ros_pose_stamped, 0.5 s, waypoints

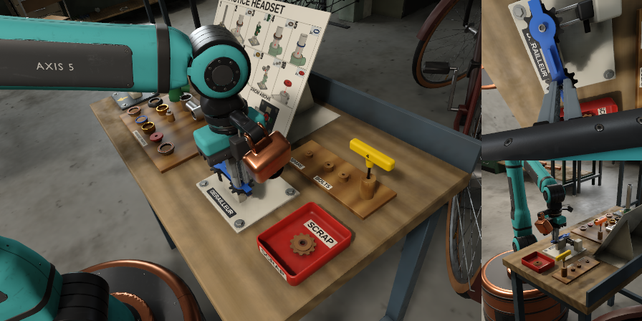R 477 17 881, 0 0 -100, 95 30 0, 7. Camera 444 -429 1291, 7 77 -64, 96 -22 -15
pose: {position: {x: 0.4773, y: 0.0174, z: 0.8806}, orientation: {x: -0.590, y: -0.808, z: -0.001, w: 0.002}}
gripper: {position: 0.0070}

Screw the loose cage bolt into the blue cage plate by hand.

pose: {position: {x: 0.4779, y: 0.0177, z: 0.8806}, orientation: {x: -0.953, y: -0.304, z: -0.001, w: 0.001}}
gripper: {position: 0.0000}
